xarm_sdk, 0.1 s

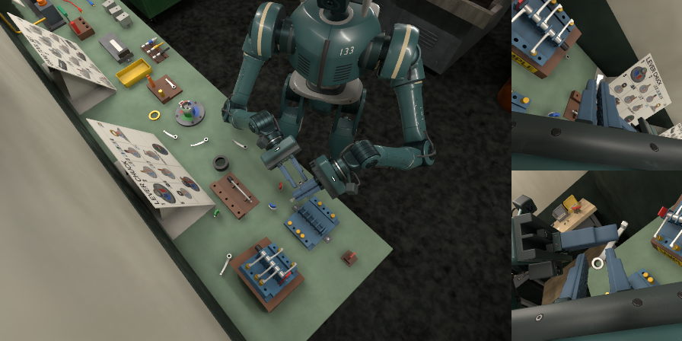R 526 32 243, 63 75 -21, 67 -66 -35, 24. L 570 43 245, 64 -67 -38, -31 -67 67, 4. Base. Camera 888 92 1062, -39 -21 -90, -33 94 -7
right.set_servo_cartesian([526.2, 32.4, 243.2, -120.7, -65.9, -11.6])
right.set_gripper_position(187)
left.set_servo_cartesian([569.6, 43.2, 244.9, 119.6, -39.5, 23.6])
left.set_gripper_position(30)
base.move(0.0, 0.0, 0.0)

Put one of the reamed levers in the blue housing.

right.set_servo_cartesian([522.5, 28.5, 244.2, -120.7, -65.8, -11.6])
right.set_gripper_position(233)
left.set_servo_cartesian([569.5, 43.4, 244.9, 119.6, -39.5, 23.7])
left.set_gripper_position(0)
